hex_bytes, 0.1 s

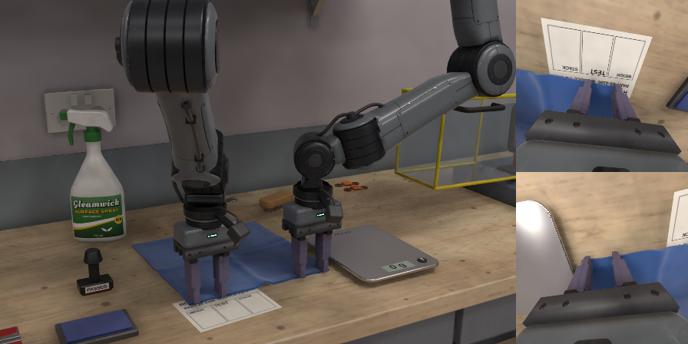R 95 494 1056, 0 100 0, -87 0 -49, 37. L -84 494 961, 0 100 0, -87 0 -49, 38. Base. Camera 510, 0 29 96, 100 0 0

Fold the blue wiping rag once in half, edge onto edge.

7F881B7FF800800800B587FD7F3800800800800B42800800800
